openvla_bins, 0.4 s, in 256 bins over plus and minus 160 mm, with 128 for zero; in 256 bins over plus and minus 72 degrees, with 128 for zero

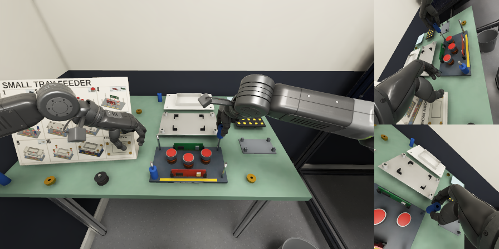R 122 17 536, -3 75 66, 1 -66 75, 15, tips 15 29 124, 24 60 126, 6 57 125, -10 43 56, -22 42 50. L -179 63 498, 2 73 68, -86 36 -36, 35, tips 15 -22 124, 24 -72 126, 6 -72 125, -10 -40 62, -21 -40 57. Base. Head 1 35. Camera 492, 0 -75 -66

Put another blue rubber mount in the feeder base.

128 128 127 128 128 128 2 128 128 128 128 128 128 128 128 128 128 128 128 128 128 128 55 135 125 132 110 117 93 128 128 128 128 128 128 128 128 128 128 128 130 128 129 129 128 128 128 128 128
